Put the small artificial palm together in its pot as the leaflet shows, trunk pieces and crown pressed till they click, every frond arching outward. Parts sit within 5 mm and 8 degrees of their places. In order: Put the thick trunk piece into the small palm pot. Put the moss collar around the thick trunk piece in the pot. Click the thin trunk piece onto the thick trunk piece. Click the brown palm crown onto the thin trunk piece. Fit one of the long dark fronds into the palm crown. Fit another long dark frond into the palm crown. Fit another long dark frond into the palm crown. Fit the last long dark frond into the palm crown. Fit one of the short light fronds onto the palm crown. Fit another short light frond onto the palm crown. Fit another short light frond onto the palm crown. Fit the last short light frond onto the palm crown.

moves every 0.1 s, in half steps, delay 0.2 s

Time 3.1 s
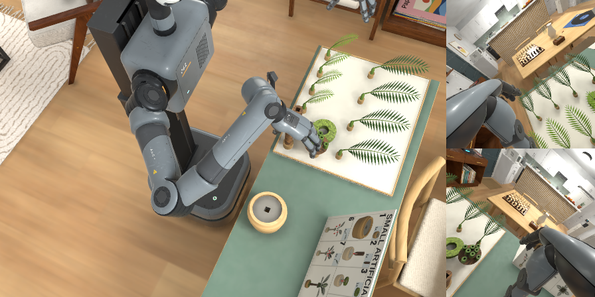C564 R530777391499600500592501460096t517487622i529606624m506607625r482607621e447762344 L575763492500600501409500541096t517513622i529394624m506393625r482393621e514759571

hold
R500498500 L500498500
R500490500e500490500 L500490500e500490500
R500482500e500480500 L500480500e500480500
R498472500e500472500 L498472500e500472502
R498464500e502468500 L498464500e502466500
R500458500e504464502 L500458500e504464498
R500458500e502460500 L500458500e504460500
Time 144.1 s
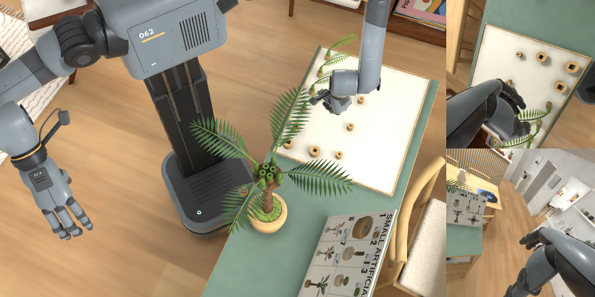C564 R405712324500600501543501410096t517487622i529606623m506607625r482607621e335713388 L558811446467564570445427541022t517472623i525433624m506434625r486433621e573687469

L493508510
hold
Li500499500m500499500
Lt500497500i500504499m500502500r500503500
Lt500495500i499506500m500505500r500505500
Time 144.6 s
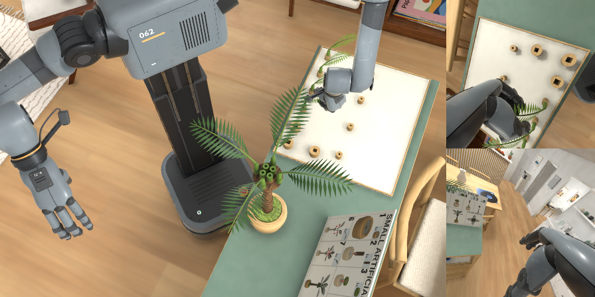C564 R405712324500600501543501410096t517487622i529606623m506607625r482607621e335713388 L555815450467564570445427541022t517473623i525434625m506434624r486433621e573689469

Lr500505500
Lt500496500i500505500m500505500r500505500
Lt500496500i499506500m500505500r500505500
Lt500496500i499506500m500505500r500505500
Lt500496500i499506500m500505500r500505500
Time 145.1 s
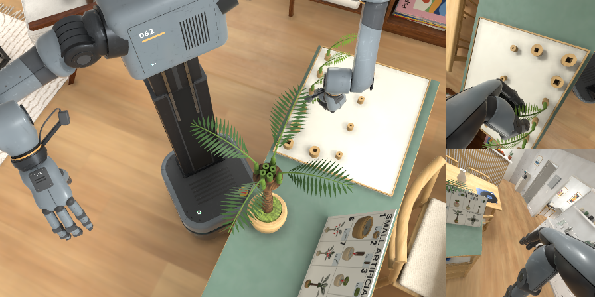C564 R405712324500600501543501410096t517487622i529606623m506607625r482607621e335713388 L555815450467564570445427541011t517468623i525441625m506440624r486439621e573689469

Lt500496500i499506499m500505500r500505500
Lt500496500i500502499m500505500r500505500
Lt500496500r500504500
Lt501490496i499509497m500502498r501507500
Lt502479491i499516494m500505497
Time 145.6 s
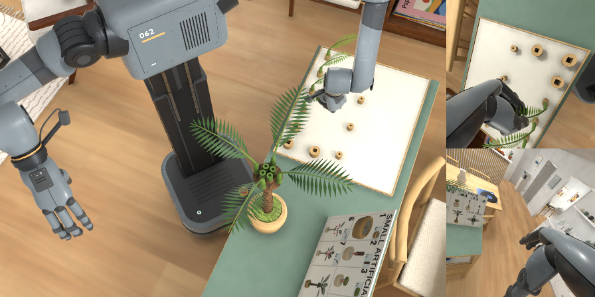C564 R405712324500600501543501410096t517487622i529606623m506607625r482607621e335713388 L555815450467564570445427541000t517463624i524445625m506447625r487447621e573689469

L500498500t504470485i498521491m500508495
L500488500r501506497
L500474500i498521490m500508496r501507496
L500468500
L498468500r500505497
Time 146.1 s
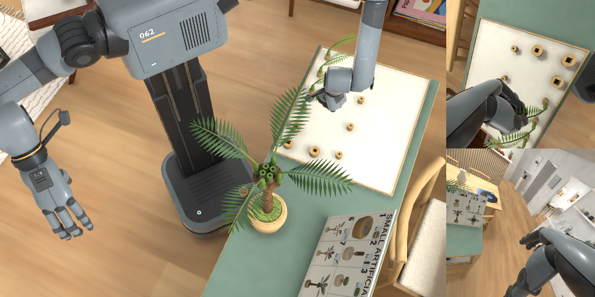C564 R406712324500600501543501410096t517487622i529606623m506607625r482607621e335713388 L555813450467564570445427541000t517461623i524447625m506448624r487451622e573688469

L500470500
L500474500
L500484500
hold
hold
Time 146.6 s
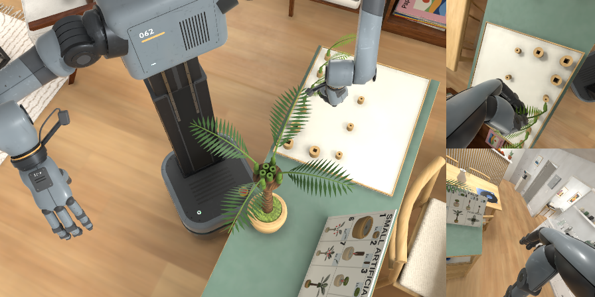C564 R405712324500600501543501410096t517487622i529606623m506607625r482607621e335713388 L555805450468564569445428541000t517461623i524447625m506449623r487451621e571683475

hold
L502484498502498500500
L503464490504494500500t504470485m500506497r500504498
L504442472506486498500
L505426450510478499500
L506418430508476498500
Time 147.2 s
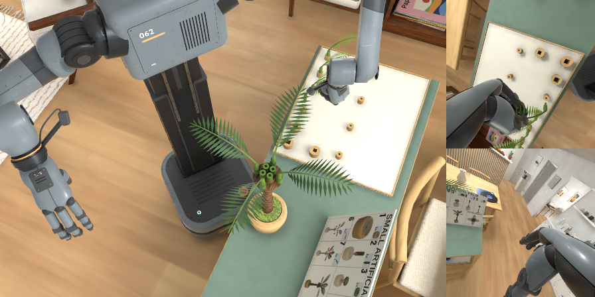C564 R405712324500600501543501410096t517487622i529606623m506607625r482607621e335713388 L556801449466563570444427539000t517461623i524447625m506449624r487451621e571681478

L507414418504478498500
L503412414500478498500
L499412414496480498500
L501412416494482498500e499480476
L503410418494482498500
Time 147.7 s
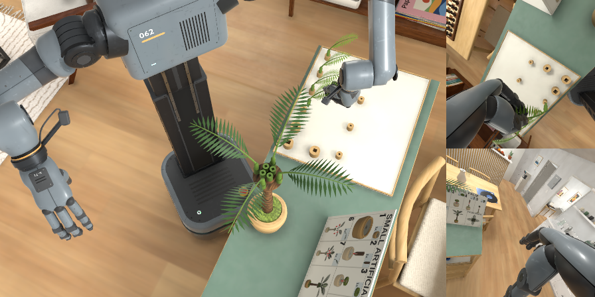C564 R405712324500600501543501410096t517487622i529606623m506607625r482607621e335713388 L556777428452562563435427522000t517461623i524447625m506449624r487451621e570677476

L505410418492482498500
L502412422490482497500
L500408426488482497500
L496404428488484497500
L494402428488484499500
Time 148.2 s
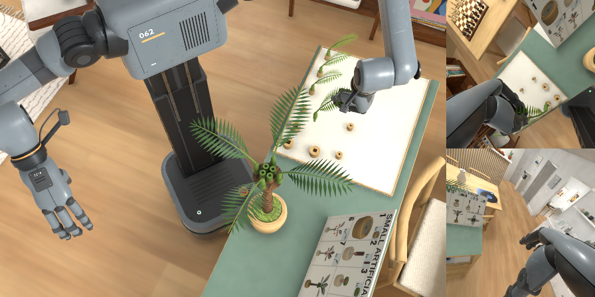C564 R405712324500600501543501410096t517487622i529606623m506607625r482607621e335713388 L557755407445567550430430517000t517461623i524447625m506449624r487451621e570673471

L492400429486484499500
L486400431486482497500
L480400435486482499500e494476470
L470402436486484501500e492472467
L457406440488486503500e490474463
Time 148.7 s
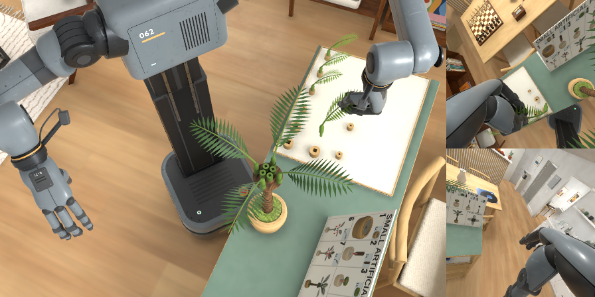C564 R405712324500600501543501410096t517487622i529606623m506607625r482607621e335713388 L555728387440574532426434514000t517461623i524447625m506449624r487451621e569668465

L439422448494488506500
L424442456501490510500
L408470463509494511500
L402496468516496509500
L417518475520494505500e482494437
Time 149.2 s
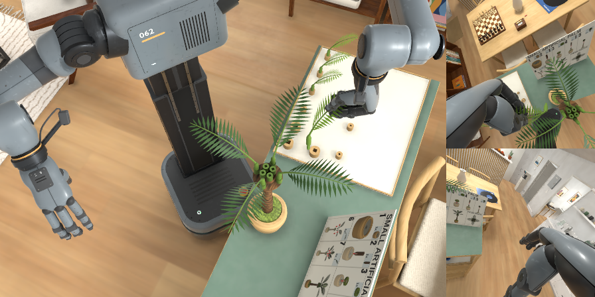C564 R405712324500600501543501410096t517487622i529606623m506607625r482607621e335713388 L538705370433572519428431508000t517461623i524447625m506449624r487451621e566661450

L441532481518494503500
L469536490512496501500
L490534499
L502520504
hold
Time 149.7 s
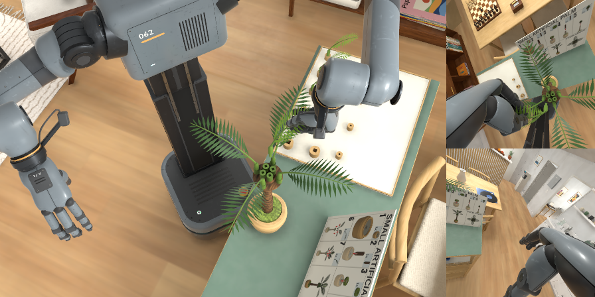C564 R405712323500600501543501410096t517487622i529606623m506607625r482607621e335713388 L522710365430567526430429495000t517461623i524447625m506449624r487451621e563661438

hold
L498500500
hold
Lm500505497
L500500500
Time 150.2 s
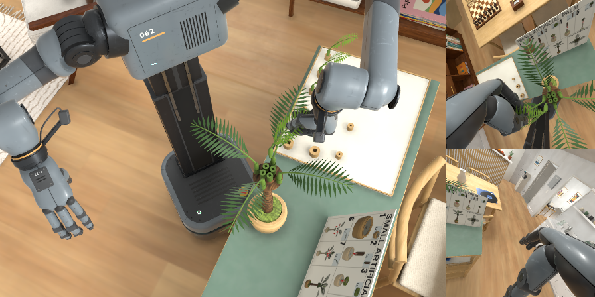C564 R406712324500600501543501410096t517487622i529606623m506607625r482607621e335713388 L522712365430567526430429495000t517461623i524447625m506449624r487451621e563662438

L500500500
hold
hold
hold
L505504486502500500500
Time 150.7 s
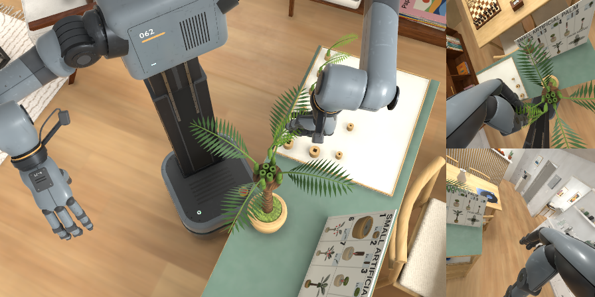C564 R405712324500600501543501410096t517487622i529606623m506607625r482607621e335713388 L522712365430567526430429495000t517461623i524447625m506449624r487451621e563662438

L511510475504500500500
L509516476
L505520484
L502520494
L502518500
